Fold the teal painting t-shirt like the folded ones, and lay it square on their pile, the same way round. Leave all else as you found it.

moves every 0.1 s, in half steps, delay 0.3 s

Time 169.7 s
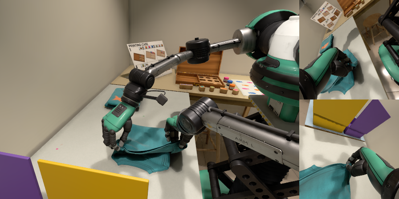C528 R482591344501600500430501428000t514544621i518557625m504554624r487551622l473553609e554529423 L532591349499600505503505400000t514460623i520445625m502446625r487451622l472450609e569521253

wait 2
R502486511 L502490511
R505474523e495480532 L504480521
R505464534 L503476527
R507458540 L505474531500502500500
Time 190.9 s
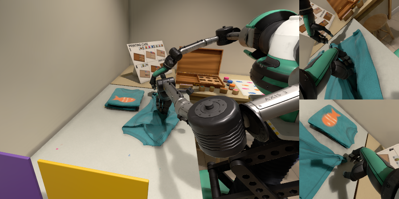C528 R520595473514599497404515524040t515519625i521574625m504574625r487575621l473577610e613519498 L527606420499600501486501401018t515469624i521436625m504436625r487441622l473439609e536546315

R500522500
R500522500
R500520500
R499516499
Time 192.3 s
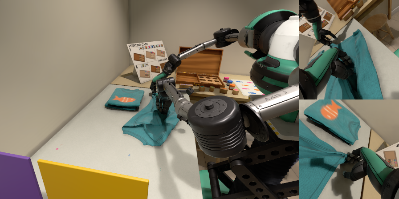C528 R521604473515599496405516526040t515519625i521574625m504574625r487575621l473577610e611521498 L527606420499600501486501401018t515469624i521436625m504436625r487441622l473439609e536546315

Ri500502500
hold
hold
Ri500502501
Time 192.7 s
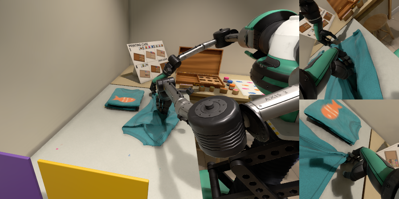C528 R521605473515599496405515526039t515519625i521573625m504574625r487575621l473577610e611522497 L527606420499600501486501401018t515469624i521436625m504436625r487441622l473439609e536546315

R499504501501502499500
R496504501501504499500
R491504503499506499500
R487504504499508499500
R483506505501512499500i500504501
R480506505501514499500i500505501
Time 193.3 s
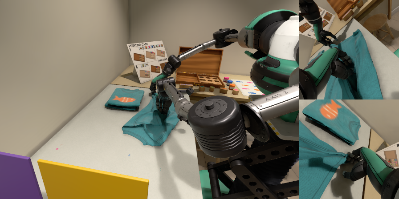C528 R520605473515599496405515528039t515519625i521572625m504574625r487575621l473577610e610522497 L527606420499600501486501401018t515469624i521436625m504436625r487441622l473439609e536546315

R479506506500514500500
R479506506499514499500i500507501
R480506505500512497500m500501500
R481506504501512499500i500508501
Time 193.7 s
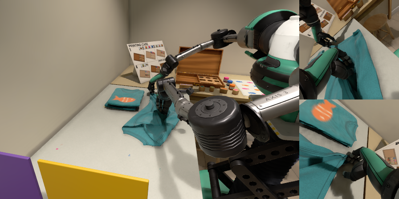C528 R516605473514599495408515536038t515519625i521571625m504574625r487575621l473577610e607523496 L527606420499600501486501401018t515469624i521436625m504436625r487441622l473439609e536546315

R483506505500510500500 L499506499
R489506505499508499500i500509500
R493506504500506497500
Ri501509500
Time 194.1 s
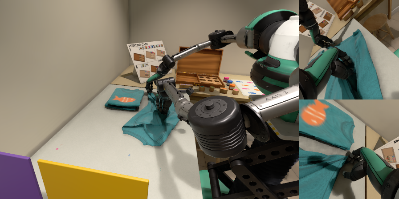C528 R512605474514599493412515544039t515519625i521572625m504574625r487575621l473577610e603524495 L527606420499600501486501401018t515469624i521436625m504436625r487441622l473439609e536546315

Ri501509501
hold
hold
R499506501500504500500i500508501
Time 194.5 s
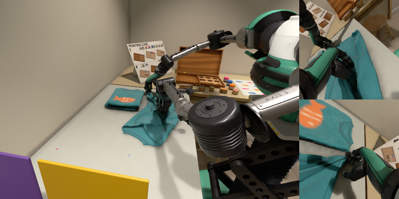C528 R511605474514599493413516547040t515519625i521574625m504574625r487575621l473577610e601524494 L527606420499600501486501401018t515469624i521436625m504436625r487441622l473439609e536546315

R500504500500508500500i500508501
R500504500499512499500
R499504499499516499500i500508501
R499504499501518499500
R499502499501520499500i500507501
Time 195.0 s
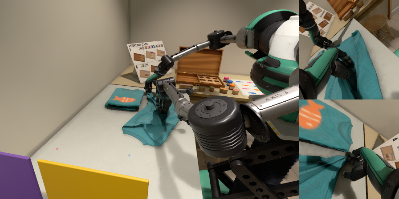C528 R511605474513599492415515550041t515519625i521575625m504575625r487575621l473577610e601524494 L527606420499600501486501401018t515469624i521436625m504436625r487441622l473439609e536546315

R499504496499522499500i500506501
R499504496499524499500
R499504496501524499500i500504501
R499504496501524499500i500503500
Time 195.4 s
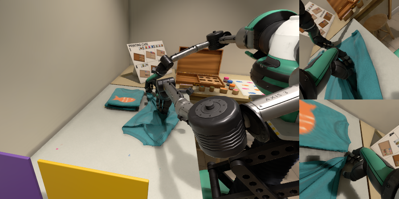C528 R510605473512599491423515561042t515519625i521577626m504575625r487575621l473577610e599525494 L527606420499600501486501401018t515469624i521436625m504436625r487441622l473439609e536546315

R499504496499526499500i500502500
R497506497499526499500
R497504497499526499500i500501500
R497504497500528497500i500501500
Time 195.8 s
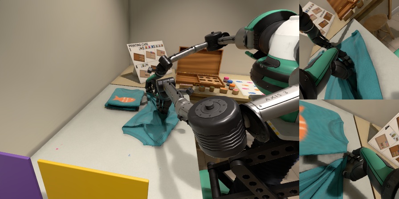C528 R510605472510599489435515574042t515519625i521578626m504575625r487575621l473577610e597526492 L527606420499600501486501401018t515469624i521436625m504436625r487441622l473439609e536546315

R496504496501528499500i499500500
R496504496500526500500i499500500
R496504496499526499500i500499500
R496502496499526499500
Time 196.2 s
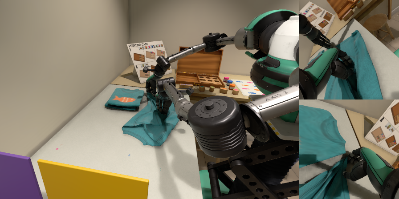C528 R509605471508599487451516586042t515519625i521577626m504575625r487575621l473577610e593528490 L527606420499600501486501401018t515469624i521436625m504436625r487441622l473439609e536546315

R497504497501526499500
R497504497503524500500
R497504494503522500500
R496504496506520500500
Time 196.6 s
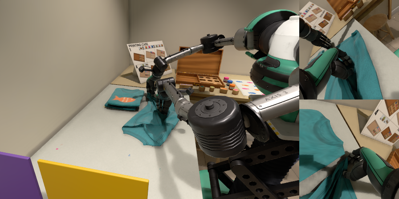C528 R508605470505599485468516594040t515519625i521574625m504575625r487575621l473577610e590529488 L527606420499600501486501401018t515469624i521436625m504436625r487441622l473439609e536546315

R496504496508518500500
R497504497508518500500
R497504497507516502500
R497504497507514502500
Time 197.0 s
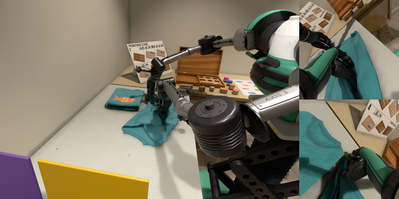C528 R507605470502599489483512598040t515519625i521574625m504575625r487575621l473577610e586531485 L527606420499600501486501401018t515469624i521436625m504436625r487441622l473439609e536546315

R497504497506510500500i501502500
hold
hold
hold
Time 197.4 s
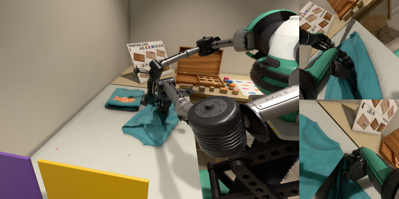C528 R507606469500600494494506600040t515519625i521574625m504575625r487575621l473577610e583532482 L527606420499600501486501401018t515469624i521436625m504436625r487441622l473439609e536546315

Ri500502500
hold
R499504501t501501500
hold
Rt502501500i500502501
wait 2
L500496497499500499500
L499486496
R500504500 L496474498499502499500
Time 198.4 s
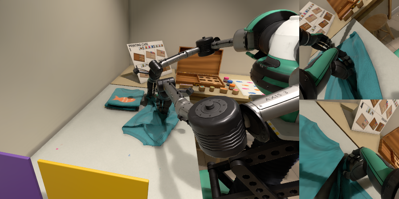C528 R507606469500600495495505600040t515519624i521574625m504575625r487575621l473577610e582533482 L527606420499600501486501401018t515469624i521436625m504436625r487441622l473439609e536546315

Rt501500499 L493468498
Ri500503500 L493470496499504499500t500505500i500497500m500497500r500491500l500492500
L490472493497506500500
Rt500499500 L485478490500506500500l500493500
